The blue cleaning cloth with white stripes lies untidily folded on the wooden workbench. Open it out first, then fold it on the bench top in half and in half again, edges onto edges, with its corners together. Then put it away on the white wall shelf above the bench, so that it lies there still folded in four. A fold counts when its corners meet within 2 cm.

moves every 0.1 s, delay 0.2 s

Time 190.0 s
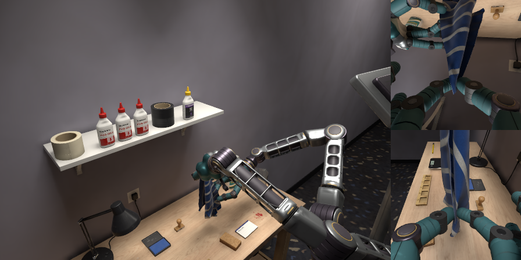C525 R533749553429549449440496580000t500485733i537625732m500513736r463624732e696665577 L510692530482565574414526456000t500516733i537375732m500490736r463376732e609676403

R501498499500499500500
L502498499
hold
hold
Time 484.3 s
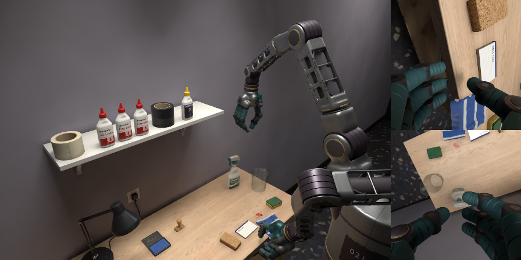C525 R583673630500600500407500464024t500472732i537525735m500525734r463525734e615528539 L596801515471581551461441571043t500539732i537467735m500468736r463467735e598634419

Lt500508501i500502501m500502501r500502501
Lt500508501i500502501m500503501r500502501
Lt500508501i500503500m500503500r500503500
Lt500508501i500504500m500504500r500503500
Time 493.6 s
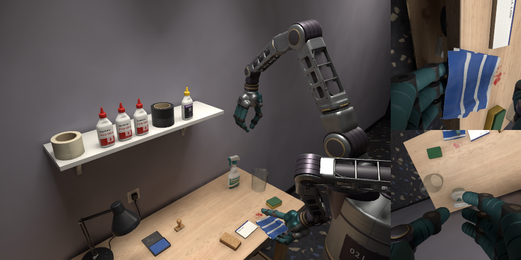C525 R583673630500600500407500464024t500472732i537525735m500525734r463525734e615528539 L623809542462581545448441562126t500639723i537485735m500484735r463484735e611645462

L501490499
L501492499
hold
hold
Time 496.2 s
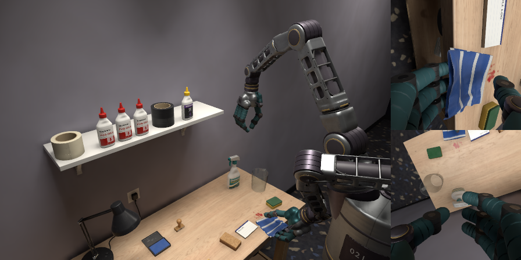C525 R583673630500600500407500464024t500472732i537525735m500525734r463525734e615528539 L623804542462581544448442562085t500597741i537485735m500484735r463484735e610641461

Lt500490502
Lt500490502
Lt500490502
Lt500490501
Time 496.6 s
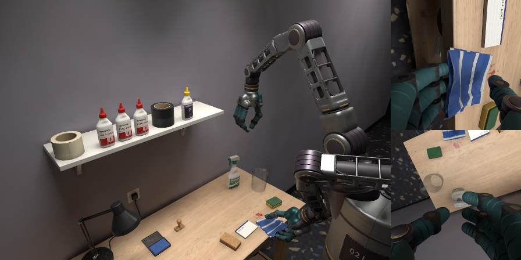C525 R583673630500600500407500464024t500472732i537525735m500525734r463525734e615528539 L623804542462581544448442562074t500586743i537485735m500484735r463484735e610641461

Lt500490501
Lt500492501
Lt500492501
Lt500494500
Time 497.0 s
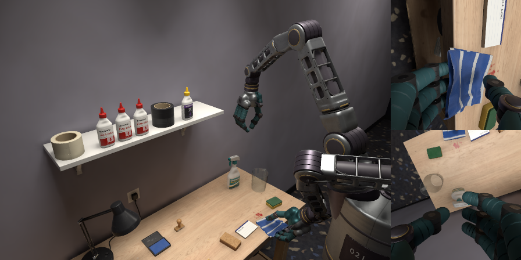C525 R583673630500600500407500464024t500472732i537525735m500525734r463525734e615528539 L623804542462581544448442562063t500575745i537485735m500484735r463484735e610641461

hold
Lt500497500
Lt500497500
Lt500496500
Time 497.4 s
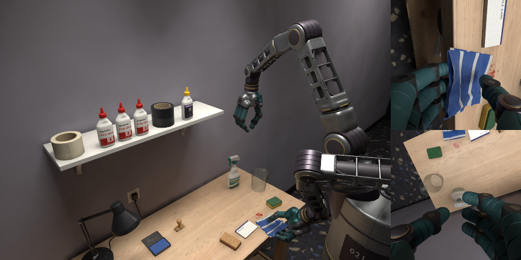C525 R583673630500600500407500464024t500472732i537525735m500525734r463525734e615528539 L623804542462581544448442562055t500567746i537485735m500484735r463484735e610641461

hold
hold
Lt500498500
Lt500498500
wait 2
Lt500498500
hold
Lt500499499
Lt500499499
Lt500499499
Lt500497500
Lt500496500
hold
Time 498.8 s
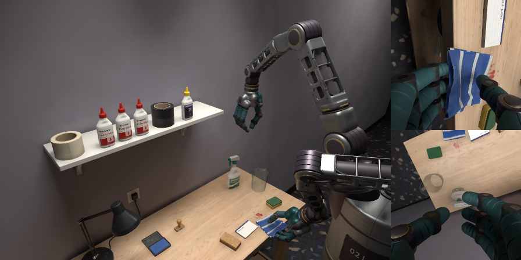C525 R583673630500600500407500464024t500472732i537525735m500525734r463525734e615528539 L623804542462581544448441562047t500559745i537485735m500484735r463484735e610641461

Lt500497499
hold
Lt500498499
Lt500497499
Lt500496499
Lt500496499
Lt500496499
Lt500496499
Lt500496499
Lt500496499
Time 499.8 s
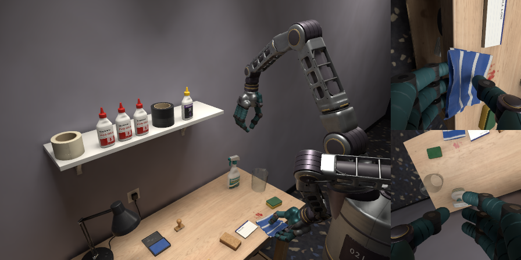C525 R583673630500600500407500464024t500472732i537525735m500525734r463525734e615528539 L623804542462581544448441562037t500550743i537485735m500484735r463484735e610641461

Lt500496499
hold
Lt500497499
Lt500497499
Lt500497499
Lt500497499
Lt500497499
Lt500497499
Lt500497499
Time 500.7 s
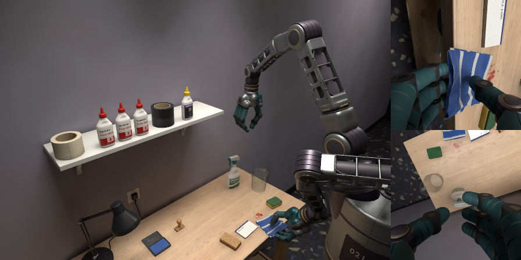C525 R583673630500600500407500464024t500472732i537525735m500525734r463525734e615528539 L623804542462581544448441562029t500541740i537485735m500484735r463484735e610641461

Lt500497499r500498500
Lt500497499
Lt500497499r500498500
Lt500497499r500498500
Lt500497499r500498500
Lt500498499r500498500
Lt500498499r500498500
Lt500498499r500498500
Lt500498499r500498500
Lt500498499r500498500
Lt500498499r500498500
Lt500498499r500498500
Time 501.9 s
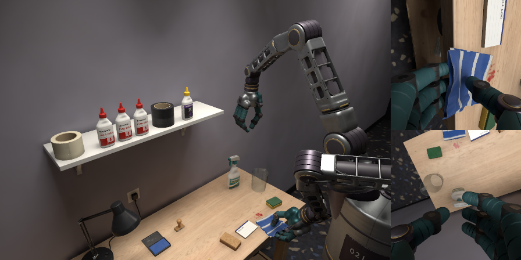C525 R583673630500600500407500464024t500472732i537525735m500525734r463525734e615528539 L623804542462581544448441562021t500534737i537485735m500484735r463479735e610641461

Lt500498498r500498499
Lt500498498r500498499
Lt500498498r500498499
Lt500497498r500498499
Lt500497498r500498499
Lt500496498r500498499
Lr500497500
Lr500496500
Lr500496500
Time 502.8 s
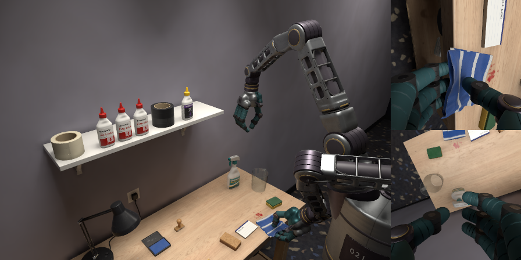C525 R583673630500600500407500464024t500472732i537525735m500525734r463525734e615528539 L623804542462581544448441562015t500527733i537485735m500484735r463474733e610641461

Lr500496501
Lr500496501
Lr500496501
Lr500496500
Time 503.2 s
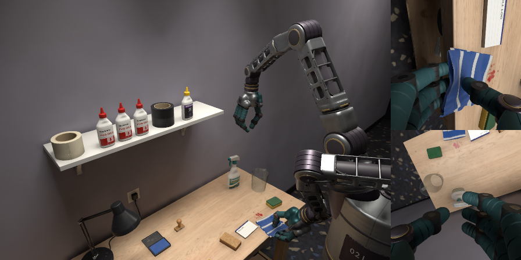C525 R583673630500600500407500464024t500472732i537525735m500525734r463525734e615528539 L623804542462581544448441562014t500526732i537485735m500484735r463470734e610641461

hold
Lr500497500
Lr500496500
Lr500496500
Lr500496500
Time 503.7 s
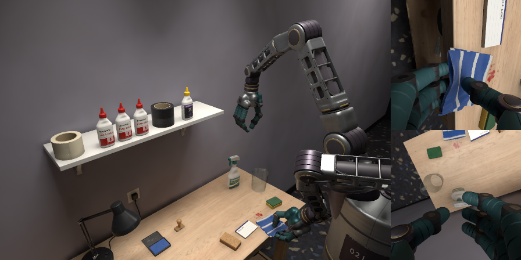C525 R583673630500600500407500464024t500472732i537525735m500525734r463525734e615528539 L623804542462581544448441562014t500526732i537485735m500484735r463465734e610641461

Lr500496501
Lr500496501
Lr500496500
Lr500497500
Lr500497500
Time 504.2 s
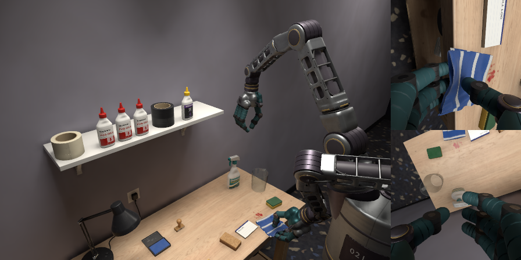C525 R583673630500600500407500464024t500472732i537525735m500525734r463525734e615528539 L623804542462581544448441562014t500526732i537485735m500484735r463460735e610641461

Lr500496500
Lr500496500
Lr500496500
Lr500496500
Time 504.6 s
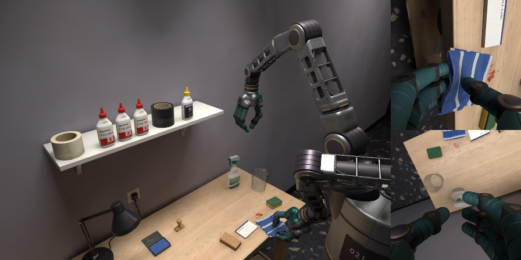C525 R583673630500600500407500464024t500472732i537525735m500525734r463525734e615528539 L623804542462581544448441562014t500526732i537485735m500484735r463455735e610641461

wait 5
Lt500497501
Lt500491497
Lt500491497
Lt500491496
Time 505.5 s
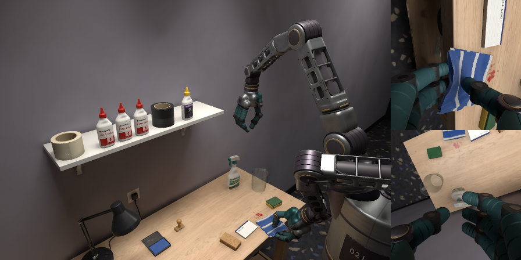C525 R583673630500600500407500464024t500472732i537525735m500525734r463525734e615528539 L623804542462581544448441562014t500526732i537485735m500484735r463451735e610641461

Lt500492497
Lt500493498
Lt500494498
Lt500494498
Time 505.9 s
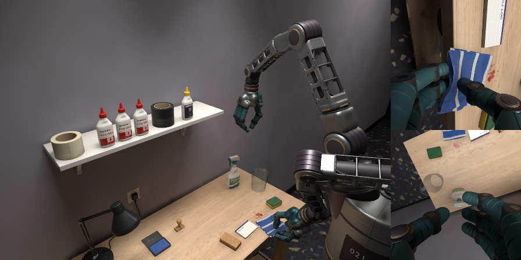C525 R583673630500600500407500464024t500472732i537525735m500525734r463525734e615528539 L623804542462581544448442562004t500516729i537485735m500484735r463451735e610641461

Lt500494498
Lt500494498
Lt500494498
Lt500494498
Lt500494498
Lt500494498
Lt500493497
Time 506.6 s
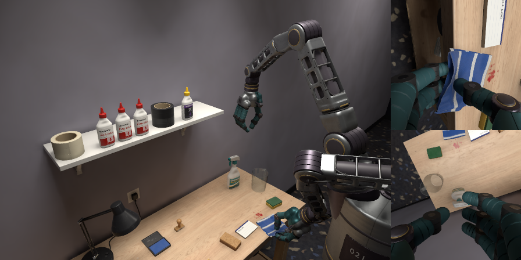C525 R583673630500600500407500464024t500472732i537525735m500525734r463525734e615528539 L623804542462581544448441562000t500508727i537485735m500480736r463451735e610641461

hold
Lt500493497
hold
hold
Lm500505499
hold
Lm500506498
Lm500506498
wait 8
Lt500506503
hold
hold
Lt500504502m500506498
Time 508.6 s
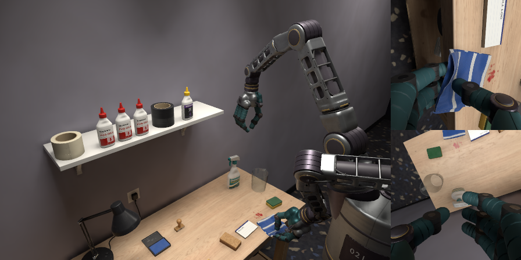C525 R583673630500600500407500464024t500472732i537525735m500525734r463525734e615528539 L623804542462581544448441562000t500507728i537484735m500479736r463451735e610641461

Lm500506498
hold
Lm500506498
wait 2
L501498499m500506498
L501494500
L500489500
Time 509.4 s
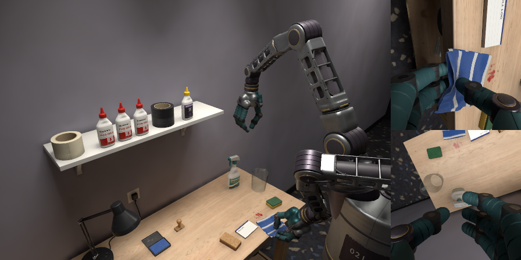C525 R583673630500600500407500464024t500472732i537525735m500525734r463525734e615528539 L623804542462581544448441562001t500513730i537485735m500484735r463451735e610641461

L499487501
L499487501e501489504
L498487502499501499500
L498487503497502498500
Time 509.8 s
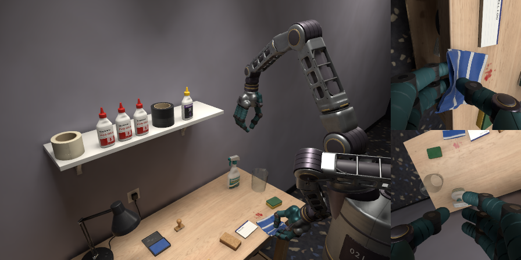C525 R583673630500600500407500464024t500472732i537525735m500525734r463525734e615528539 L623801542462581545448441562001t500514731i537484735m500485735r463451735e609638461

L497487504496502497500
L497487504496502497500
L497488504496503497500
L497488504496503497500e502481503
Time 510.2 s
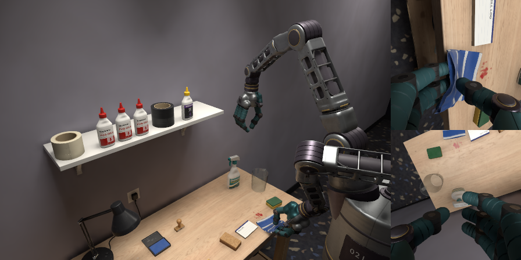C525 R583673630500600500407500464024t500472732i537525735m500525734r463525734e615528538 L622796543465583543448445565001t500514731i537484735m500485735r463451735e609630462

L496487504496502497500e502483502
L497488504496502497500e502484502
L498491503
hold
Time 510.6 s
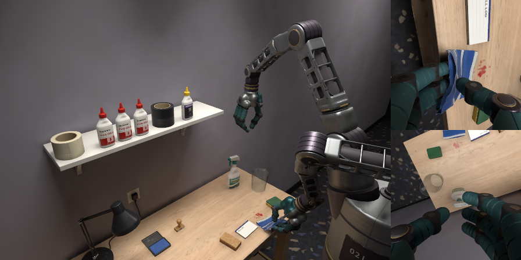C525 R583673630500600500407500464024t500472732i537525735m500525734r463525734e615528538 L620792545470587539448451570001t500514731i537484735m500485735r463451735e610622463

L501499499
hold
hold
hold
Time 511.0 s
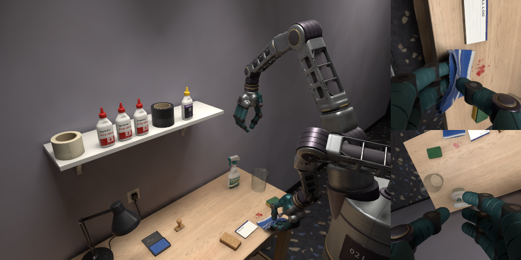C525 R583673630500600500407500464024t500472732i537525735m500525734r463525734e615528538 L620790546472588538448453572001t500514731i537485735m500485735r463451735e610619463

Le498504497
Le496509493
Le493512487
Le492516484
L499494501500500499500e494507487
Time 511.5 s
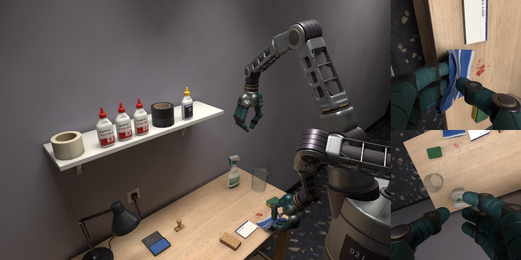C525 R583673630500600500407500464024t500472732i537525735m500525734r463525734e615528539 L620790546472588538448453572001t500514731i537485735m500485735r463451735e609620461

L495485504499501499500
L491474509498501498500
L491471511497501497500
L490471511496501497500
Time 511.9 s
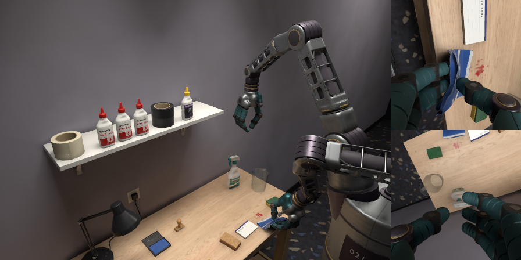C525 R583673630500600500407500464024t500472732i537525735m500525734r463525734e615528538 L619787546473589537448454572001t500514731i537484735m500485735r463451735e607622457

L489472509495502498500
L489471508495502498500
L488471507495502497500
L487471506495501497500e523462520
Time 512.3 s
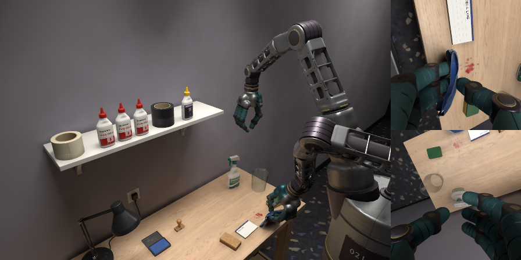C525 R583673630500600500407500464024t500472732i537525735m500525734r463525734e615528538 L614777550477592533448460575001t500514731i537484735m500485735r463451735e612605462

L486471506495501497500e518470513
L485473504496502498500e511479505
L484474504498501499500e504486497
L483475501
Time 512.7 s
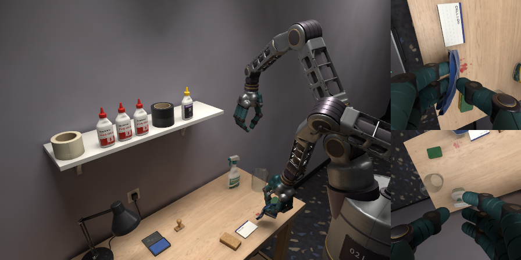C525 R583673630500600500407500464024t500472732i537525735m500525734r463525734e615528538 L609765553481594527448467579001t500514731i537485735m500485735r463451735e620589468

L481475500
L480476500
L481477500
L481477500
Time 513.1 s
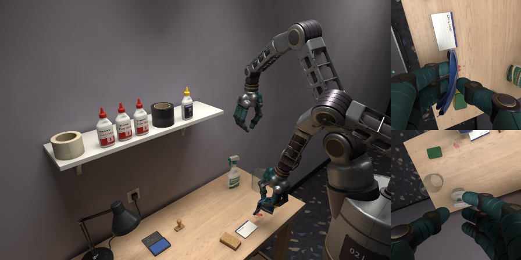C525 R583673630500600499407500464024t500472732i537525735m500525734r463525734e615528539 L601755554483595526448469580001t500514731i537485735m500485735r463451735e620583464

L481476501
L481476501
L481477501
L481477500
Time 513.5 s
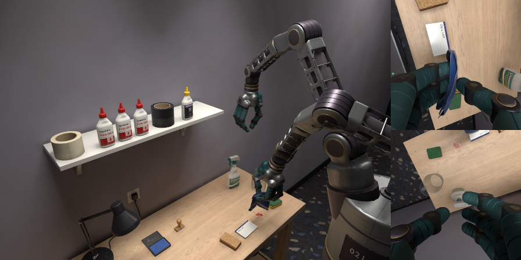C525 R583673630500600499407500464024t500472732i537525735m500525734r463525734e615528539 L593746555483595526448469580001t500514731i537485735m500485735r463451735e617581456

L481477501
L481476501
L482477500
L485480501
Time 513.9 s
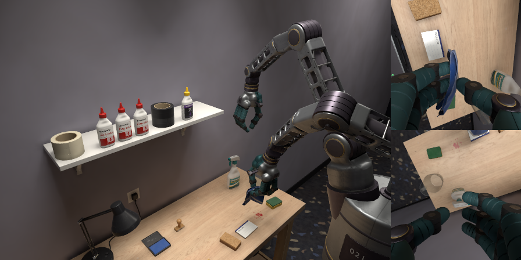C525 R583673630500600499407500464024t500472732i537525735m500525734r463525734e615528539 L584736556483595526448469580001t500514731i537485735m500485735r463451735e614580449

L492488500
hold
hold
hold
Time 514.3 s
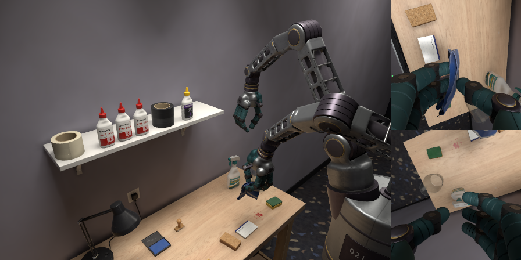C525 R583673630500600500407500464024t500472732i537525735m500525734r463525734e615528538 L578729556483595526448469580001t500514731i537485735m500485735r463451735e613580444

hold
hold
L502498499
hold
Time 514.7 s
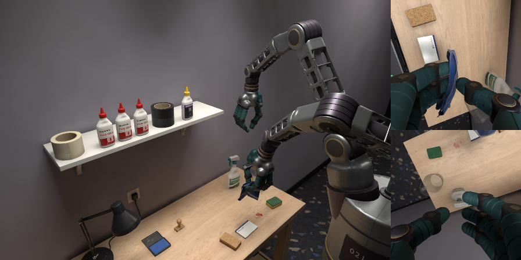C525 R583673630500600500407500464024t500472732i537525735m500525734r463525734e615528538 L578729556483595526448469580001t500514731i537485735m500485735r463451735e613580445

hold
hold
hold
hold
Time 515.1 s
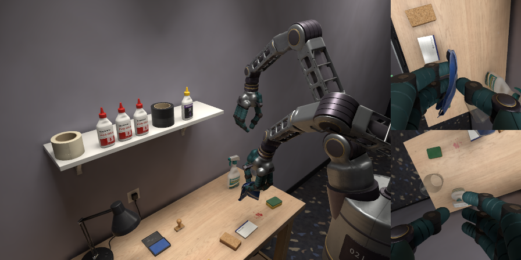C525 R583673630500600500407500464024t500472732i537525735m500525734r463525734e615528538 L578729556483595526448469580001t500514731i537485735m500485735r463451735e613580445

hold
hold
hold
hold
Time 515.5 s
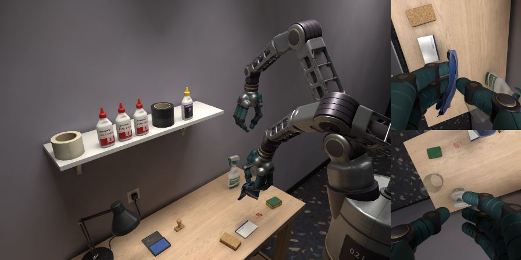C525 R583673630500600500407500464024t500472732i537525735m500525734r463525734e615528538 L578729556483595526448469580001t500514731i537485735m500485735r463451735e613580445

hold
hold
hold
hold
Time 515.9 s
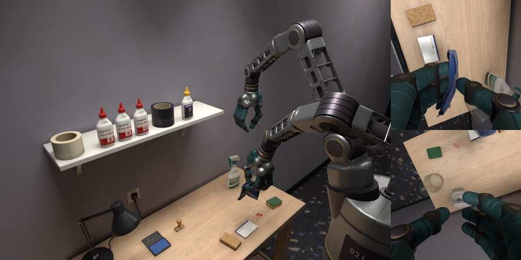C525 R583673630500600500407500464024t500472732i537525735m500525734r463525734e615528538 L578729556483595526448469580001t500514731i537485735m500485735r463451735e613580445

hold
hold
hold
hold
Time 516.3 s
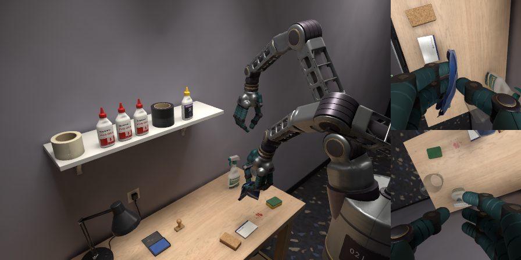C525 R583673630500600500407500464024t500472732i537525735m500525734r463525734e615528538 L578729556483595526448469580001t500514731i537485735m500485735r463451735e613580445

hold
hold
hold
hold
hold
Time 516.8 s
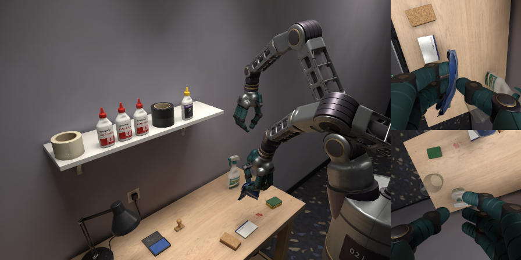C525 R583673630500600500407500464024t500472732i537525735m500525734r463525734e615528538 L578729556483595526448469580001t500514731i537485735m500485735r463451735e613580445

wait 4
Re492505502
hold
Re490505501
hold
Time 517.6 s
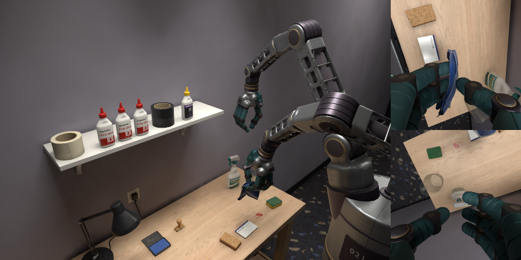C525 R583673630500600500407500464024t500472732i537525735m500525734r463525734e614528538 L578729556483595526448469580001t500514731i537485735m500485735r463451735e613580445

Re489505501
hold
Re489505501
hold
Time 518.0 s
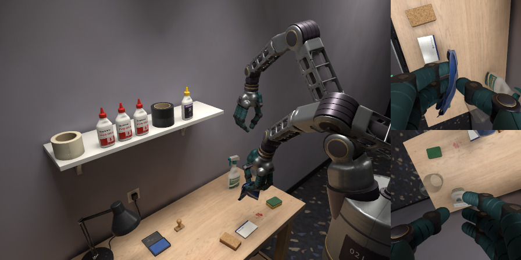C525 R583673630500600500407500464024t500472732i537525735m500525734r463525734e612528537 L578729556483595526448469580001t500514731i537485735m500485735r463451735e613580445

Re488506501
Re487506500
Re486506500
hold
